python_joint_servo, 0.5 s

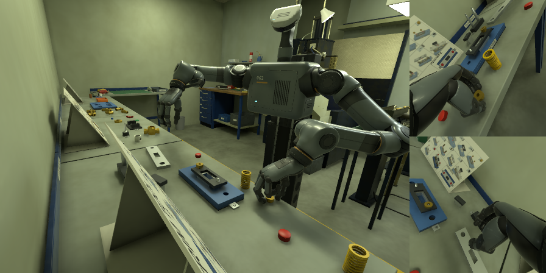R joints 59 81 -58 128 61 -60 53, 564 -177 1037, 1 1 -100, 96 27 1, 32, tips 17 22 124, 26 71 125, 6 71 124, -13 40 67. L joints 1 54 -14 125 54 -65 -2, 493 240 877, -1 1 -100, -78 63 1, 30, tips 17 -25 123, 26 -71 124, 6 -71 124, -13 -40 66. Torso joints 660. Base. Camera 998 480 1232, -65 -69 -31, -73 68 2
right.servo_j([1.028, 1.422, -1.015, 2.238, 1.069, -1.054, 0.933])
right.gripper.move(0.032)
right.move_thumb(0.017, 0.022, 0.124)
right.move_index(0.026, 0.071, 0.125)
right.move_middle(0.006, 0.071, 0.124)
right.move_ring(-0.013, 0.040, 0.067)
left.servo_j([0.012, 0.938, -0.248, 2.190, 0.951, -1.128, -0.042])
left.gripper.move(0.030)
left.move_thumb(0.017, -0.025, 0.123)
left.move_index(0.026, -0.071, 0.124)
left.move_middle(0.006, -0.071, 0.124)
left.move_ring(-0.013, -0.040, 0.066)
torso.move(0.660)
base.move(0.000, 0.000, 0.000)

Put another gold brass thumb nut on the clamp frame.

right.move_index(0.025, 0.071, 0.125)
left.gripper.move(0.018)
left.move_thumb(0.017, -0.033, 0.121)
left.move_index(0.025, -0.065, 0.124)
left.move_middle(0.006, -0.063, 0.123)
